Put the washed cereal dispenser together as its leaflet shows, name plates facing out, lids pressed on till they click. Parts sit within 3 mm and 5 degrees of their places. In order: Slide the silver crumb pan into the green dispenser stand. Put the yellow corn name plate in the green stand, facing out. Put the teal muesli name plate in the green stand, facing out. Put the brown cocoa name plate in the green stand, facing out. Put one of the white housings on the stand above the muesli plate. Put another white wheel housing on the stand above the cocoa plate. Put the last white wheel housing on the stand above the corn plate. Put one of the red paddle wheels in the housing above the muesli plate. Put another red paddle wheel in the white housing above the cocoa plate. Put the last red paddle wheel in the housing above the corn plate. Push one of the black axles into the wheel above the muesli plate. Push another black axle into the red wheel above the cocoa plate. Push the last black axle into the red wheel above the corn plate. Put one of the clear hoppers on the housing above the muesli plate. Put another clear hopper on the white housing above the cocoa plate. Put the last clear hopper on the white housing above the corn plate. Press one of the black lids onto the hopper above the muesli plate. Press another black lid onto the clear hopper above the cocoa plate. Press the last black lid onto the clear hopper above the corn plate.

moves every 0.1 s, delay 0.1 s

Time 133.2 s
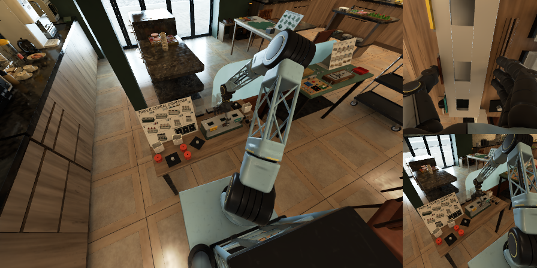C553 R544703444499600500460500592125t500420675i530568679m500568679r470569679e573549370

Rt500498500i500502499
R500499500t500501500
R500493500t500504500i500501500
R500486500t500504500
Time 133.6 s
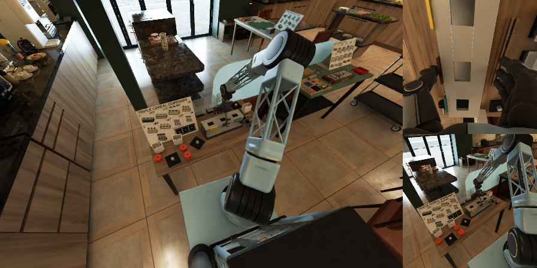C553 R544702444499600500460500592131t500418676i530573678m500573679r470573679e573549370

R500483500t500504499
R500484500t500503500
R500488500t500502500
R500492500
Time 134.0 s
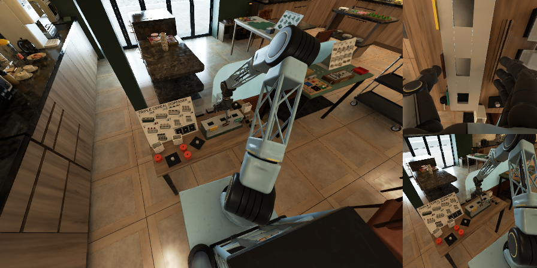C553 R544696444499600500460500592126t500423676i530574678m500573679r470573679e572545367

R500496500
hold
hold
hold
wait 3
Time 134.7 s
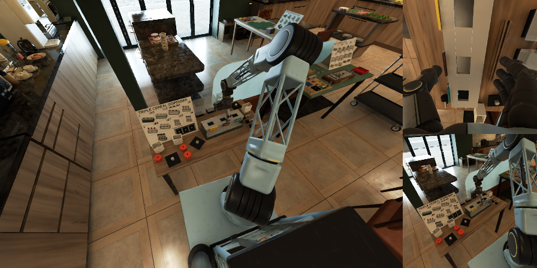C553 R544694444499600500460500592126t500424676i530574678m500573679r470573679e572544366

R508494506t500504500i500497500m500498500r500498500
R518489513t500507500i500494500m500495500r500494500e512502498
R530486520500501500500t500510500i500491500m500491500r500491500e518506498
R537488525500502500500t500510500i500489500m500489500r500489500e520510500
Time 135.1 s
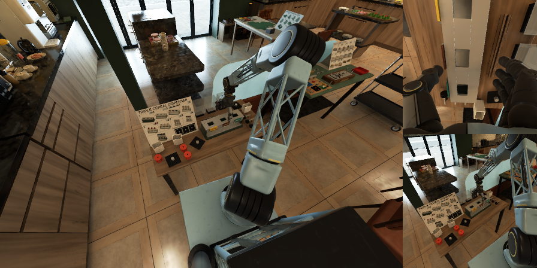C553 R549691448499600500460500592119t500428676i530570678m500570679r470569678e575545366

R541492530501502500500t500508500i500489500m500489500r500489500
R543497531t500506500i500489500m500490500r500489500
R544500531501501500500t500506500i500489500m500489500r500489500
R543502530501502500500t500507500i500488500m500489500r500489500
